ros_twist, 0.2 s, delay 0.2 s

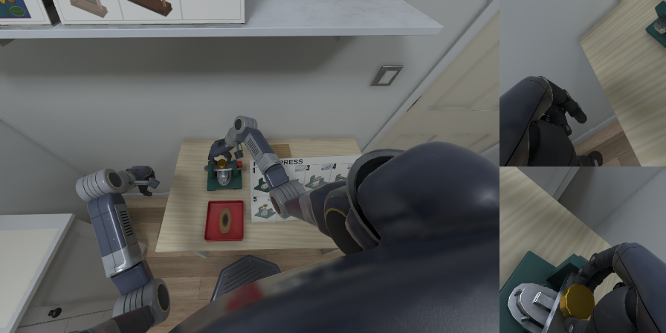R 561 -128 122, 0 -1 -100, 41 91 -1, 34, tips 14 23 124, 24 72 126, 6 72 125, -10 40 64, -21 39 58. L 530 159 193, -1 10 -99, -92 40 5, 23, tips 15 -21 124, 15 -73 125, 6 -44 74, -10 -40 66, -21 -39 60. Base. Head -27 57. Camera 98 -33 788, 49 -25 -84, -46 -89 0

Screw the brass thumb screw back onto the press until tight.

right_twist: {linear: {x: 0.002, y: 0.001, z: -0.001}, angular: {x: 0.01, y: 0.02, z: -1.99}}
right_gripper: {position: 0.019}
right_thumb: {thumb_x: 0.004, thumb_y: 0.012, thumb_z: -0.003}
right_index: {index_x: 0.001, index_y: -0.014, index_z: -0.006}
right_middle: {middle_x: 0.002, middle_y: -0.021, middle_z: -0.007}
right_ring: {ring_x: 0.000, ring_y: 0.000, ring_z: -0.006}
right_little: {little_x: 0.000, little_y: 0.000, little_z: 0.000}
left_twist: {linear: {x: 0.000, y: 0.000, z: 0.000}, angular: {x: 0.00, y: 0.00, z: 0.00}}
left_gripper: {position: 0.022}
left_thumb: {thumb_x: 0.000, thumb_y: 0.000, thumb_z: 0.000}
left_index: {index_x: 0.000, index_y: 0.000, index_z: 0.000}
left_middle: {middle_x: 0.000, middle_y: 0.000, middle_z: 0.000}
left_ring: {ring_x: 0.000, ring_y: 0.000, ring_z: 0.000}
left_little: {little_x: 0.000, little_y: 0.000, little_z: 0.000}
cmd_vel: {linear: {x: 0.000, y: 0.000}, angular: {z: 0.00}}
head: {pan: 0.00, tilt: 0.00}
